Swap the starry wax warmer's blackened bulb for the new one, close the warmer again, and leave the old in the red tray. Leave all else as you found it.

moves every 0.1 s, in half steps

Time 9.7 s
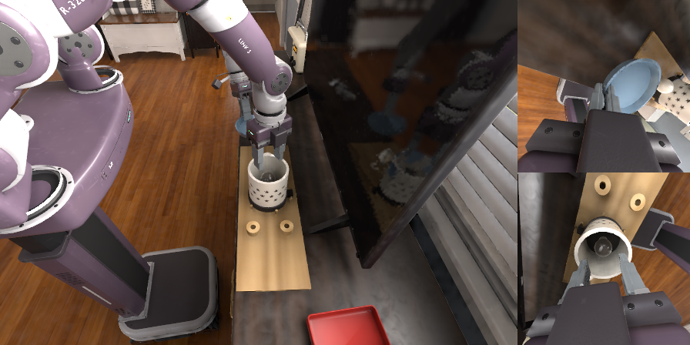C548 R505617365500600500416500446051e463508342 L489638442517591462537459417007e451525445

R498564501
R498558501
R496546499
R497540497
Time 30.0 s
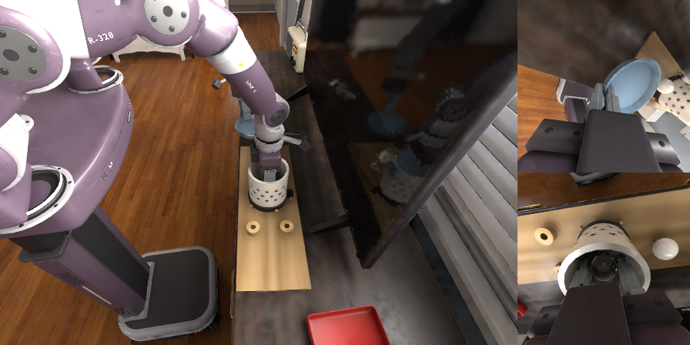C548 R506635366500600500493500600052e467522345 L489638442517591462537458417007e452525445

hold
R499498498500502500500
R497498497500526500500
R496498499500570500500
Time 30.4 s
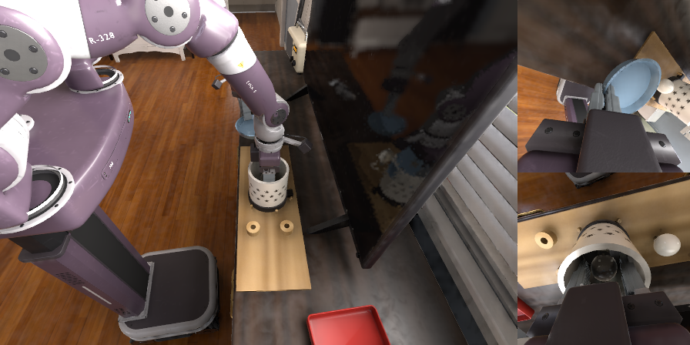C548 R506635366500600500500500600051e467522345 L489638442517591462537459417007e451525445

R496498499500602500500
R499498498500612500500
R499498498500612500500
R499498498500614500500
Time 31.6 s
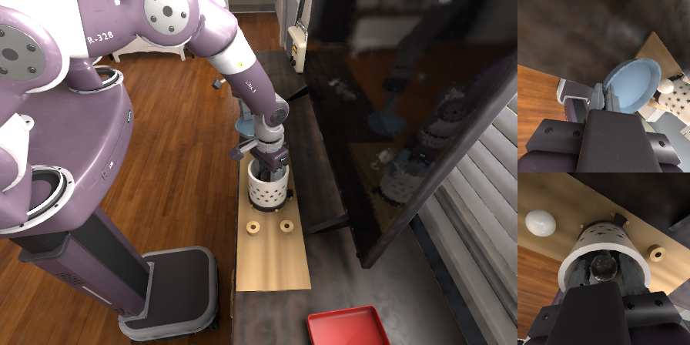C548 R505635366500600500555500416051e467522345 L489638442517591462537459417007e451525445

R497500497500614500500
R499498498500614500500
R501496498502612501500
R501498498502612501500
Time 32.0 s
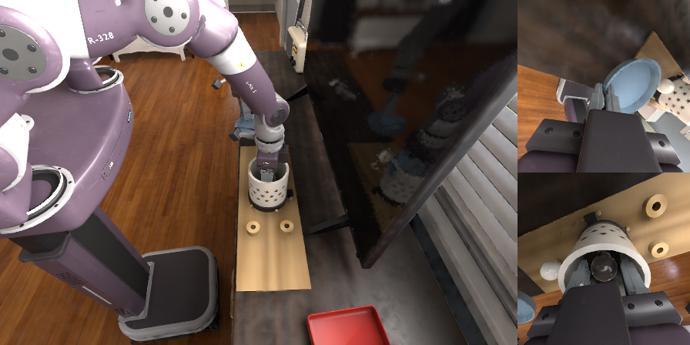C548 R506635366500600500475500403051e467522345 L489638442517591462537458417007e451525445

R499498498500614500500
R499498498500614500500
R501498498501612498500
R501498498501612498500
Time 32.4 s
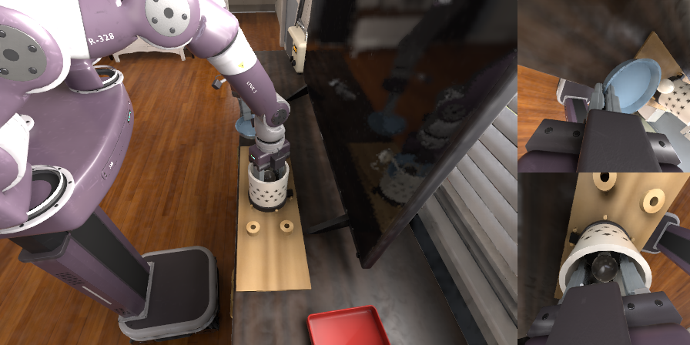C548 R506635366500600500411500454051e467523345 L489638442517591462537459417007e451525445

R499496498500612500500
R497496497500612500500
R497498497500614500500
R497498497501614498500
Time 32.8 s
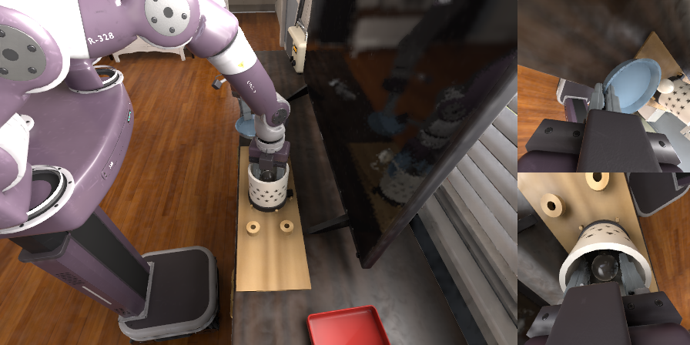C548 R506635366500600500406500535051e467523345 L489638442517591462537459417007e451525445

R497498497501588498500
R496498499500544500500
hold
hold
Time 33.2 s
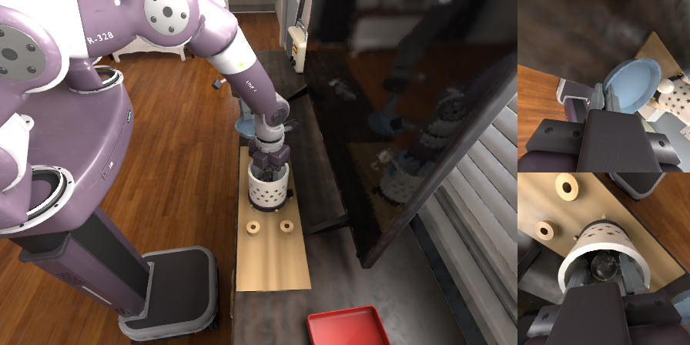C548 R506634366500600500421500562051e467522345 L489638442517591462537459417007e451525445

R499498498500498500497
hold
R499498498501500498497
hold
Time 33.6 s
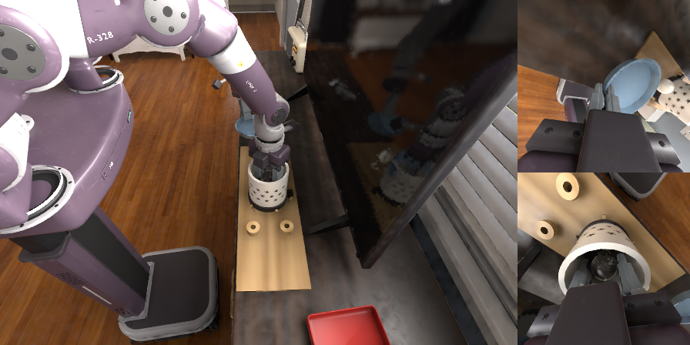C548 R506634366500600500421500561045e467522345 L489638442517591462537459417007e451525445

R497498497500500500497
hold
R499498498502500501497
hold
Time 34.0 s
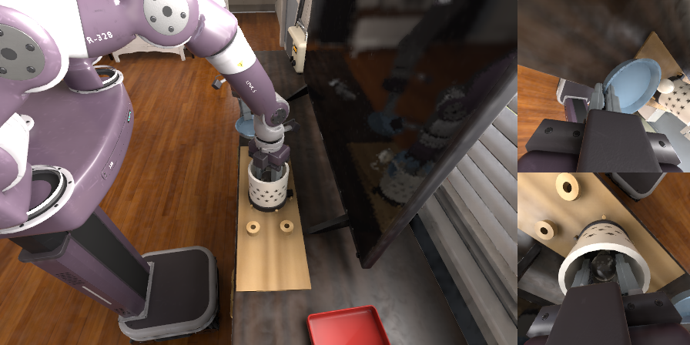C548 R506634366500600500421500561040e467522345 L489638442517591462537458417007e451525445

R499498498500500500497
hold
R499498498500476500497
R499500498500432500497
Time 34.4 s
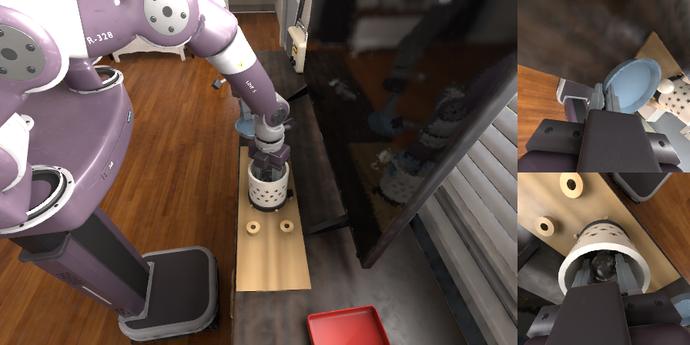C548 R506634366500600500413500550039e467522345 L489638442517591462537459417007e451525445

R499498498500400500497e507498504 Le498502499
R499498498500390500497
R499498498500388500497
R499498498500388500497
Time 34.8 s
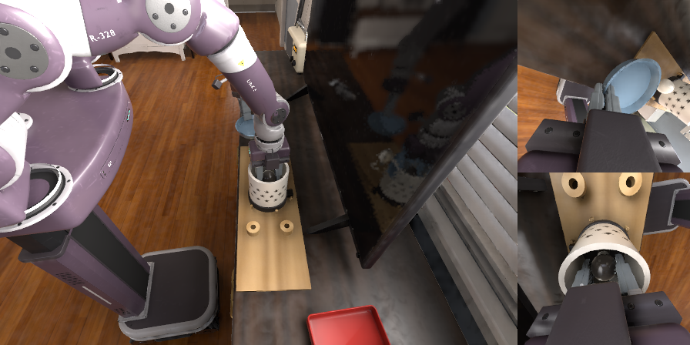C548 R506634366500600500404500472039e468522345 L489638442517591462537458417007e451525445

R499498498500388500497
R499498498500388500497
R499498498500388500497
R499498498500388500497
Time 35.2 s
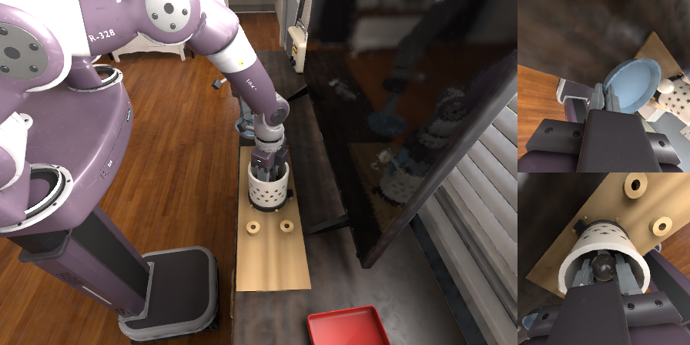C548 R506634366500600500446500416039e468522345 L489638442517591462537459417007e451525445

R499498498500388500497
R499500498500388500497
R499500498500388500497
R499500498500388500500
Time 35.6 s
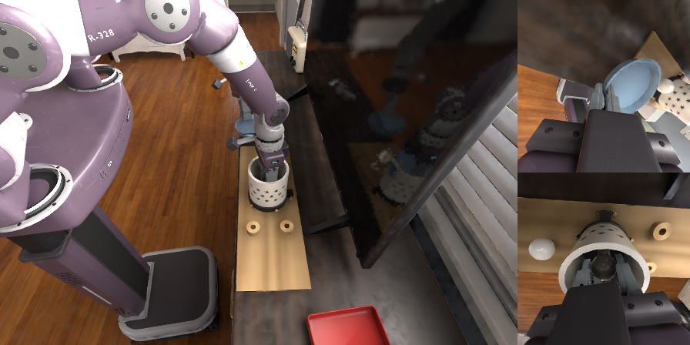C548 R506634366500600500526500403039e468522345 L489638442517591462537458417007e451525445

R499500498500388500497
R498500499500388500497
R498498499500388500500
R498498499500388500500
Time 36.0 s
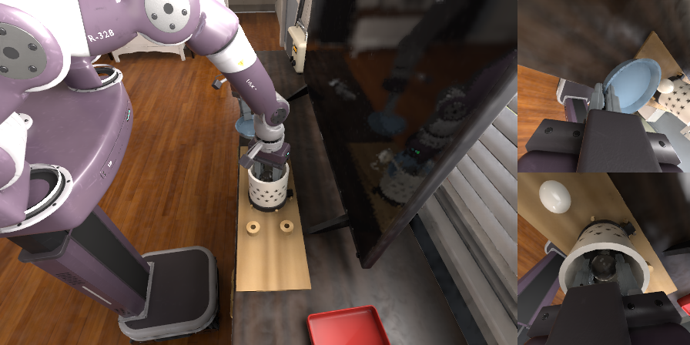C548 R506634366500600500593500463039e468522345 L489638442517591462537459417007e451525445

R498498499500388500500
R498496499500386500500
R498496499500412500500
R498496499500456500500
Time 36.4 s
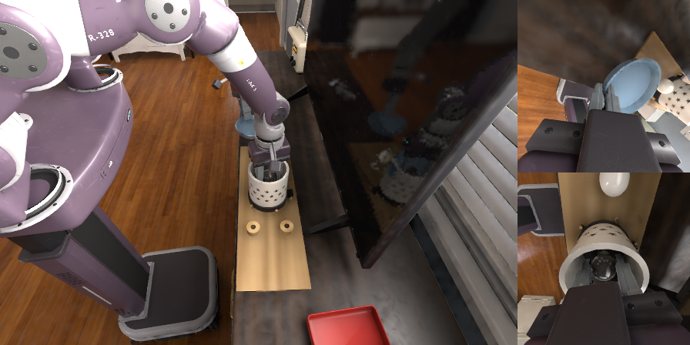C548 R506634366500600500595500532039e468522345 L489638442517591462537459417007e451525445

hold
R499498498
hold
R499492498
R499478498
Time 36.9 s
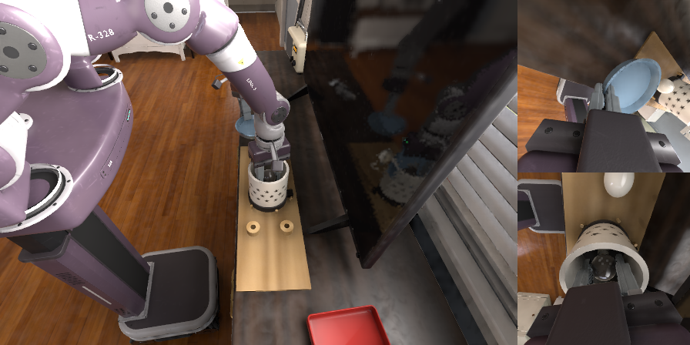C548 R506633366500600500594500533039e468521345 L489638442517591462537459417007e451525445

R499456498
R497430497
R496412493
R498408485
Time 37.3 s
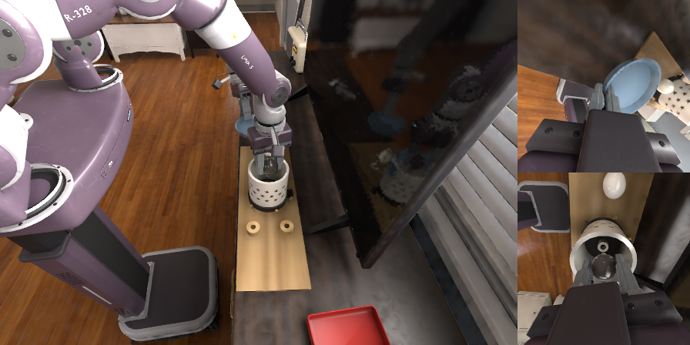C548 R506620366501600500594499533040e463512343 L489638442517591462537458417007e451525445

R507428465502506501500
R521462437506516502500
R532490411508522500500
R539504397510524501500
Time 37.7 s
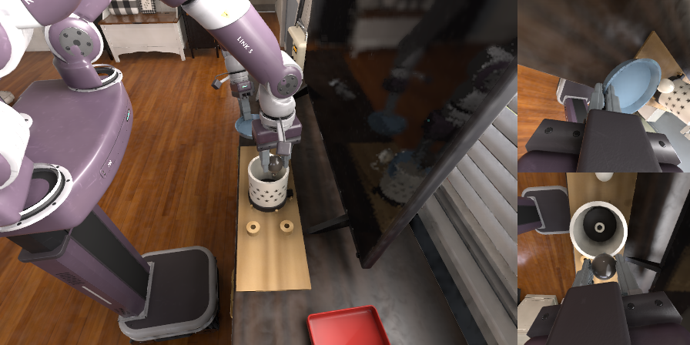C548 R510611354500600504597499524039e463505333 L489638442517591462537458417007e451525445

R542512395511526499497
R540522401509526498497
R540528403509526498497
R538534401509526498497
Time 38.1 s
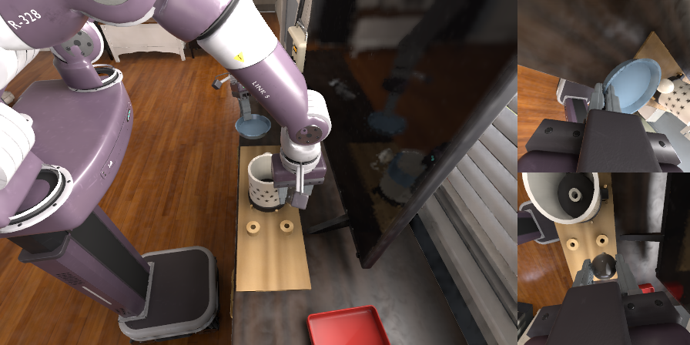C548 R519615333502599512600497505039e469509320 L489638442517591462537459417007e451525445

R540536401509526498497
R544536402509526498497
R546534403509526498500
R545534400509526498500
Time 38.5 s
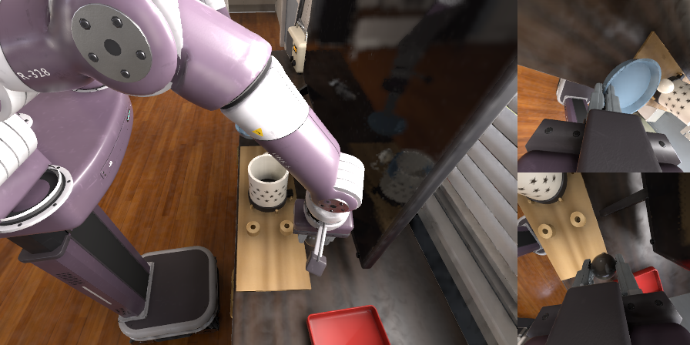C548 R528622315504598518599498489039e475519306 L489638442517591462537459417007e451525445

R543534398509526498500
R544534396509528498500
R541532397509526498500
R539530405509524498500
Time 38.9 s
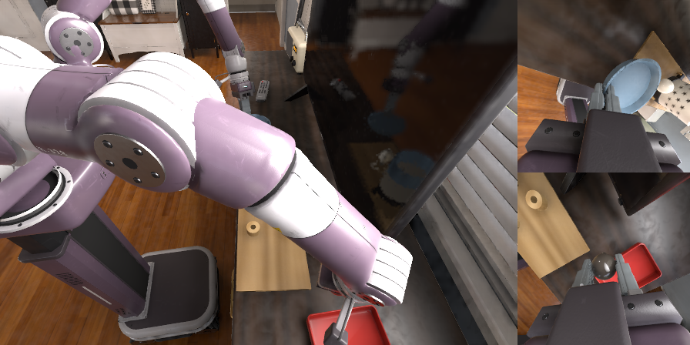C548 R538630291509597524595499468039e479533291 L489638442517591462537459417007e451525445

R532524424507520498500
R521516452505514497500
R510508476
R502502492
